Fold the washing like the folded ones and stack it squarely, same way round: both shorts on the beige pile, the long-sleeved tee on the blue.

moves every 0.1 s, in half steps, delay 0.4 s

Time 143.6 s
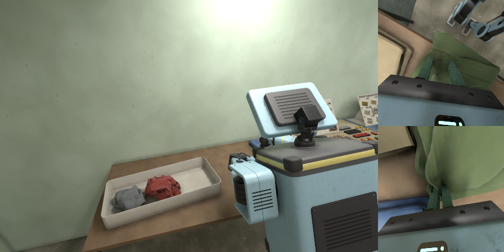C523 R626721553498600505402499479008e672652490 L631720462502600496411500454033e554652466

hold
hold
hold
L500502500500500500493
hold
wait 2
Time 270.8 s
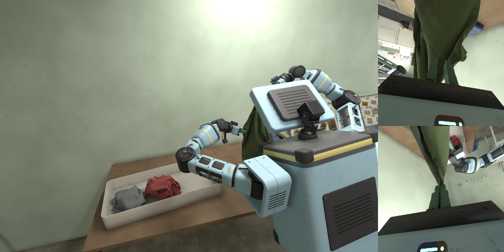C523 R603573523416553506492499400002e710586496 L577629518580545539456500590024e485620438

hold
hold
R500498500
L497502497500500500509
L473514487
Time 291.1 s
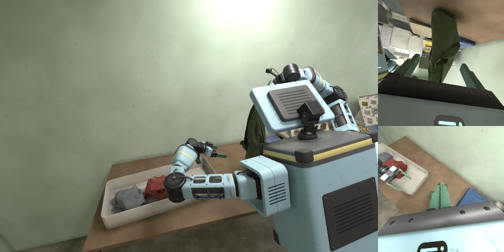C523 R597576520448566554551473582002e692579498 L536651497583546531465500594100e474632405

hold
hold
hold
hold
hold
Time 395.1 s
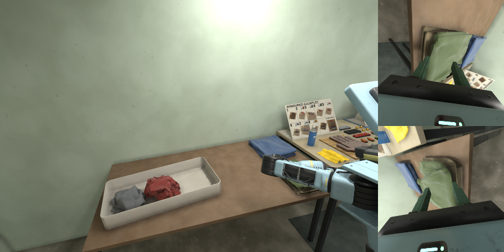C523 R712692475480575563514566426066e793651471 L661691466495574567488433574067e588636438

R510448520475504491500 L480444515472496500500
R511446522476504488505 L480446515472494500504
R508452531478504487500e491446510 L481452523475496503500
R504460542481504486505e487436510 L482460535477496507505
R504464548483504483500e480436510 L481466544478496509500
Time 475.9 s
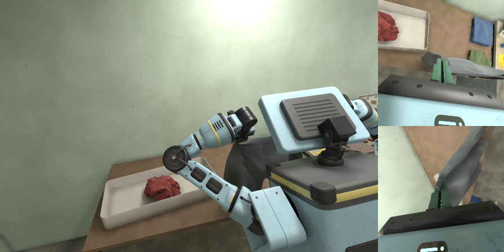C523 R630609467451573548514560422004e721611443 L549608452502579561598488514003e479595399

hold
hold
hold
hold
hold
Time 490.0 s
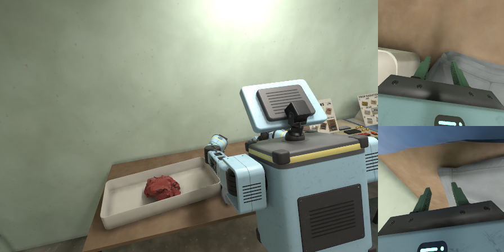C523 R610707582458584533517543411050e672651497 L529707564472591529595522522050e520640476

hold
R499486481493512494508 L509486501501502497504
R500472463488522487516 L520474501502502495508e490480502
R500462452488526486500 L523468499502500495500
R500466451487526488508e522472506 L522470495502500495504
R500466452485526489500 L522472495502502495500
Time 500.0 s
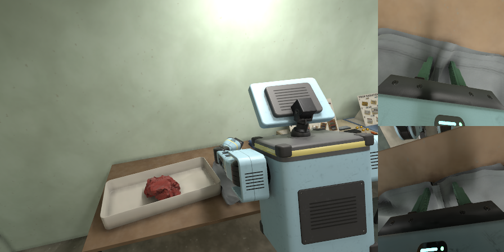C523 R587722473499600501402499482046e661659495 L571721567495595532598500517034e536650486

hold
R500504500
hold
R500504500500500500490 L498508501500500500492
hold
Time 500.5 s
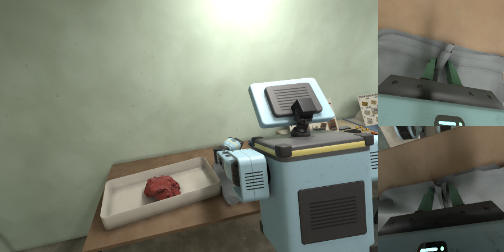C523 R587722473499600501402499482036e661659495 L571721567495595532598499518028e535650486

hold
hold
R500504500500500500490 L497508499498500501493
R500504500500500500490
hold
hold
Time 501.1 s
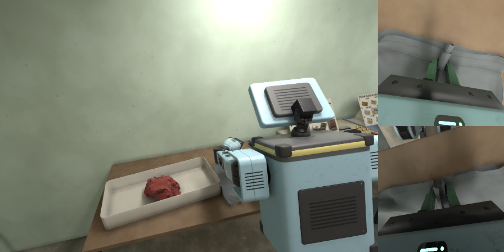C523 R587722473499600501402499482027e661659495 L571721567495594532598499518020e535650486

R500504500497500499492 L497508499500500500494
hold
R501504502500500500500
hold
hold
R500504500500500500495 L498508501498500501495
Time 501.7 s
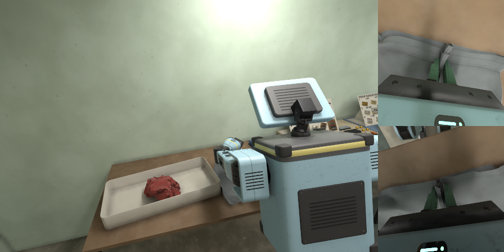C523 R587722473499600500402499482012e661659495 L571721567495594533598500518011e535650486

R500504500500500500495 Le503496503
L498508501500500500495
L497508499499500498495
hold
R498504501500498500490
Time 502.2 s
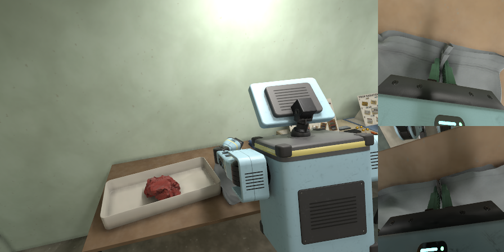C523 R587722473499600501402499482005e661659495 L571721567494595532598500518009e536649487

hold
hold
hold
hold
hold
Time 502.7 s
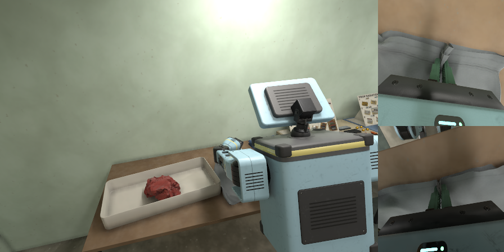C523 R587722473499600501402499482005e661659495 L571721567495595532598499517008e535649487

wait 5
R500500500 L498504501
R500480500498500501500 L497486499
R498458501e499476509 L499464498
R500444500497500499500 L500446500
R502444499 L502442499
R502446499 L501446497
R502444499497502499500 L502446499
R501442497 L500446500
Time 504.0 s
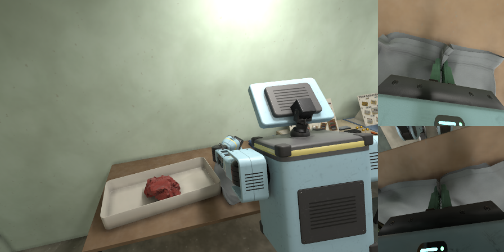C523 R587715474499600500402499482005e661655496 L571714567495595532598499518006e532645487

R503444497e496468512 L501446497
R502444499 L503446497
R500450500497500499500 L502452499
R500470500 L501468502
R500490500 L500490500
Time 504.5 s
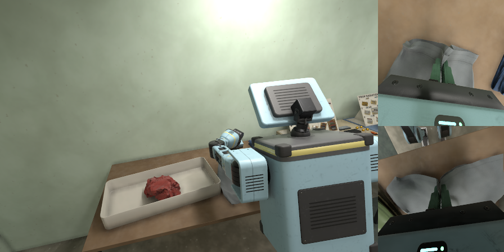C523 R588700473499600499402499482005e661648499 L571699567495595532598499518006e528639488

hold
hold
hold
hold
hold
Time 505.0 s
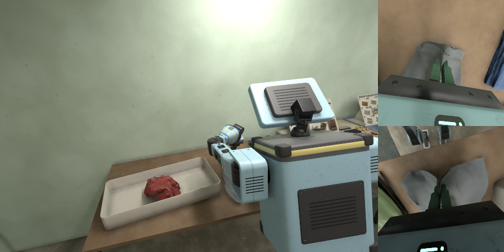C523 R588693473500600498402499482005e660645500 L572692567495595532598499518006e527635489

hold
R502480499 L502482499
R503458501497500499500 L502462499e497474503
R503448501496500500500 L502448499
R503450501496500500500e501458508 L501450497
R503450501495498498500e502444510 L502450499
R503448501495500498500 L503448501
R502450499496500500500 L504448500
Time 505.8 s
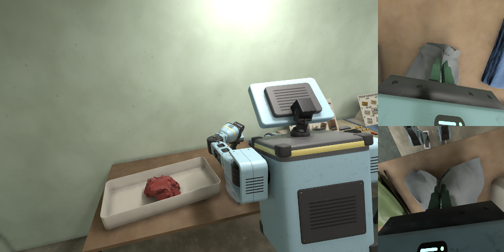C523 R588686473500600496402499482005e660642501 L572685567495595532598499518006e527631489

R504452499496500500500e500470506 L504448500
R506450498e502454506 L504448500
R506450498495500498500e504446505 L504452500
R504448500 L503446501
R505452502496500500500 L504454499
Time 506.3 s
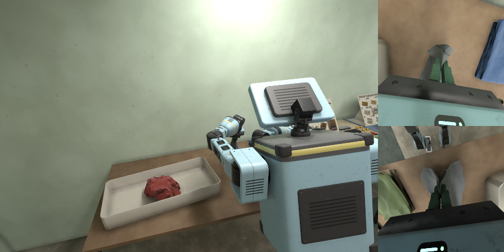C523 R589672473501600492402499482005e660631503 L573671567495595532598499518006e527624490

R514458503496500500500 L513456501502500499500
R523468504496500500500e526466500 L524466506504500499500
R529472503495500498500e534456499 L530470505505500496500
R531470503 L530470505505500496500
R531472503496500500500 L529472503505502496500
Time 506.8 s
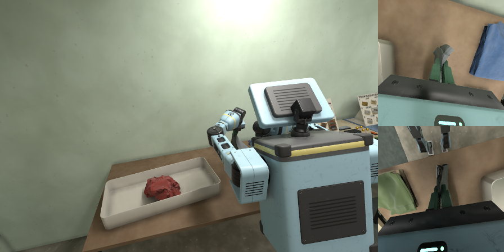C523 R591659474501599488402499482005e662621504 L574659567495595532598499518006e529618490

R529472503496500500500 L529472503505502496500
R529470503495500498500 L529470503504500494500
R529472503 L531472503504500494500
R534482504497500499500e537476496 L536482505505500496500
R540494503497500499500e549470493 L543494506505502496500
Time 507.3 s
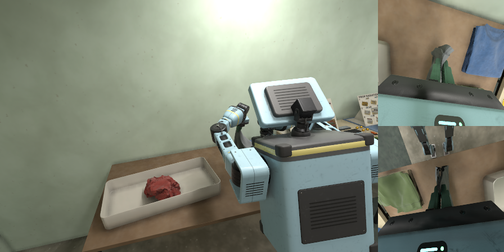C523 R599652474502599485402499482005e671614503 L582651568499593536598495517006e534614490

R545500505 L549500508504502494500
R546500507 L547500509504502494500
R546500507497500499500 L544500508504500494500
R548500507 L546500507506500493500
R546500507 L546500507506502493500
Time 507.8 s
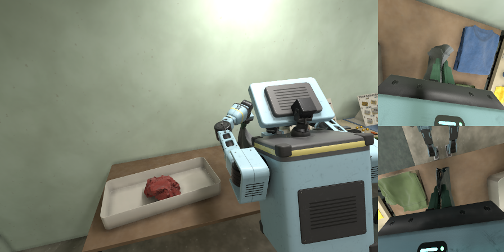C523 R609648475503598482402499482005e681609502 L593647569504592539598489516006e541613491

R544498508 L542500507504502494500
R527498504 L526500505
hold
L498498501502500499500
hold
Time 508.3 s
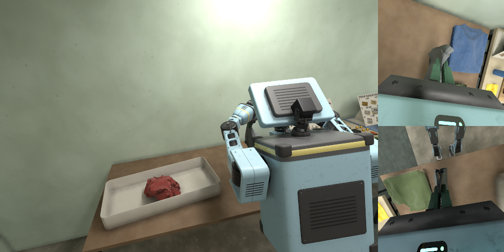C523 R621648477503598481402499482005e694611500 L605647571509590542598483514006e550614491

L500500500
R501500502498500501500
hold
hold
R499498498
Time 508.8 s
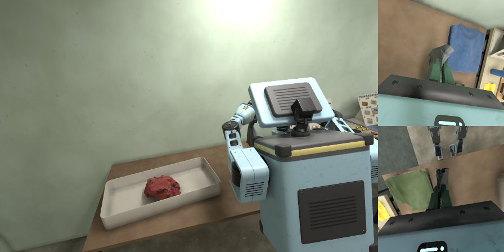C523 R622648478503598481402500482005e695611499 L606647571510590543598483514006e551614491

hold
hold
hold
hold
hold
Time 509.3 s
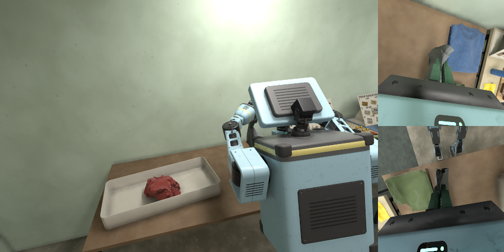C523 R622648478503598481402499482005e695611499 L606647571510590543598483514006e551614491

hold
hold
hold
hold
hold
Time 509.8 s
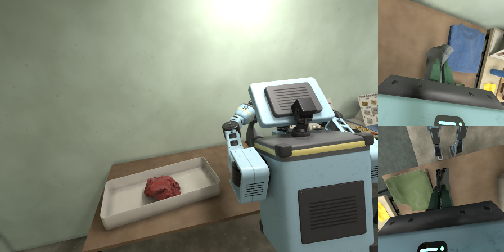C523 R622648478503598481402499482005e695611499 L606647571510590543598483514006e551614491

hold
hold
hold
hold
hold
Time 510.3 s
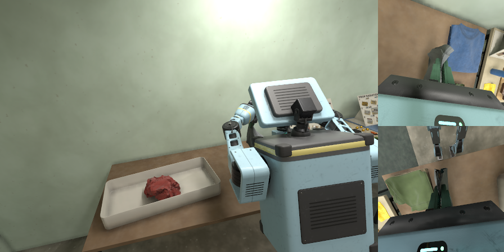C523 R622648478503598481402499482005e695611499 L606647571510590543598483514006e551614491

hold
hold
hold
hold
hold
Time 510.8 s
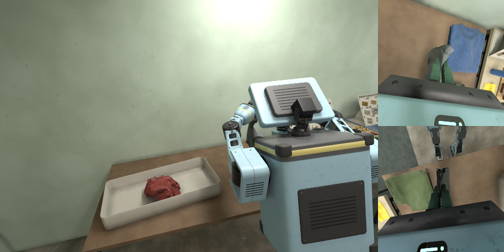C523 R622648478503598481402499482005e695611499 L606647571510590543598483514006e551614491

hold
hold
hold
hold
hold
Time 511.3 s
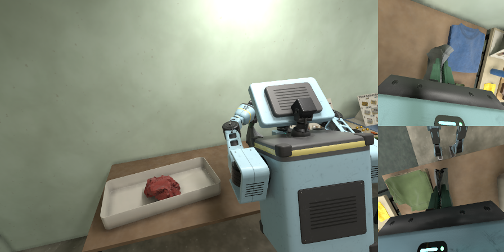C523 R622648478503598481402499482005e695611499 L606647571510590543598483514006e551614491

hold
hold
hold
hold
hold
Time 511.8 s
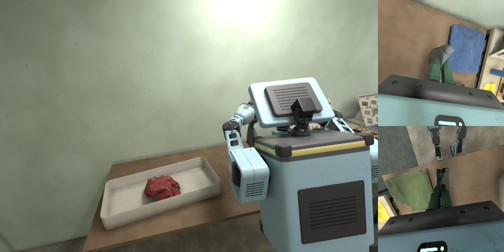C523 R622648478503598481402499482005e695611499 L606647571510590543598483514006e551614491

hold
hold
hold
hold
hold
hold
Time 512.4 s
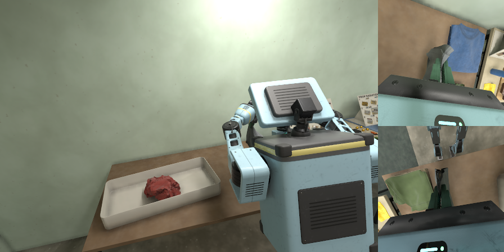C523 R622648478503598481402499482005e695611499 L606647571510590543598483514006e551614491

hold
hold
Re493522505
Re487542510
Re482550509
Re480550508
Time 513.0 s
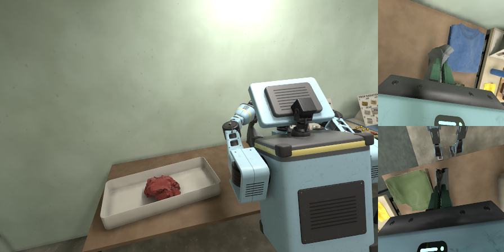C523 R622648478503598481402499482005e695611499 L606647571510590543598483514006e551614491

R500504500e481550506 L500502500e497494499
R502522499502500499500e486552502 L502522499
R502532499504500500500 L502532499
R502540499504500500500 L501542497
R499538498504500499500 L497540499
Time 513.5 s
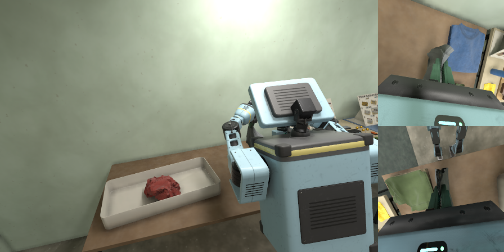C523 R622648478502598481402499482005e691624502 L606647571510590543598483514006e551614491

R492534497503500497500 L493536499500500496500
R488532496503498492500 L490534497500502494500
R486530497503498490500 L486532497500502494500
R488530496503500492500 L488530496501502493500
R490530496503500492500 L488530498501500493500
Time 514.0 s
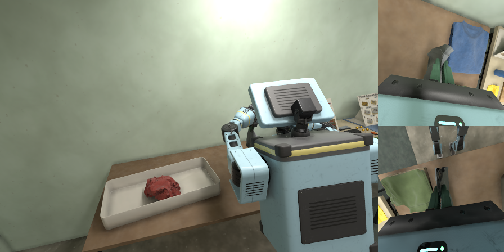C523 R622657478503599484402500482005e690632501 L606657571510590542597483514006e548619492

R490530496503500492500 L488532498500500494500
R488532498503500492500 L488532498500502494500
R488532498503498492500 L486532497500502494500
R481532497503498492500 L481530495501502493500
R474532495504500494500 L475528493500502494500
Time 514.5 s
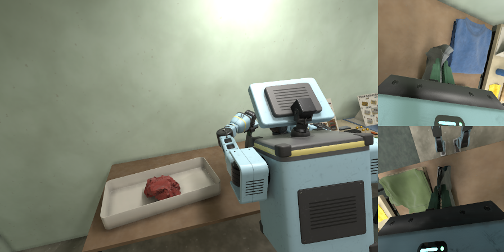C523 R619666477511599487402508482005e684634502 L603666570516589542596477513006e541626491

R472534494504500494500 L473530492500502494500
R474532493 L474530493500500494500
R473532492503500497500 L475532493500500494500
R474532493505500496500 L476532494500502494500e470514490
R474532493505498496500 L474532493
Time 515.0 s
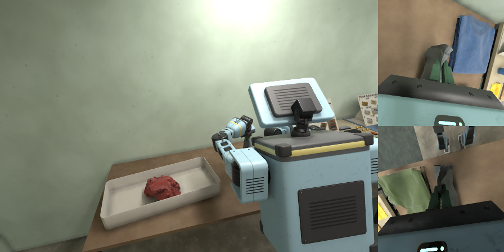C523 R614675476517598490403515482005e676638502 L597674569522588542595471511006e532632490

R474532493505498496500 L472530494500502496500
R475532491502500495500 L472534494500502494500
R474530493502500495500 L470532495500502494500
R472530494505500496500 L472532494498500494500
R471532492505500496500 L472532494498500494500
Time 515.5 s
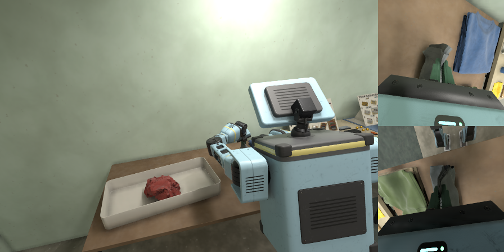C523 R607683474521597493404520481005e667641501 L591682567526587541594467511006e524637487

R471532492505498496500 L473530496500502494500
R472532494503498497500 L472530494500502494500
R472530494503500497500 L472532494500500494500
R472530494505500496500 L474532493500502494500
R469526493 L471530492501502493500
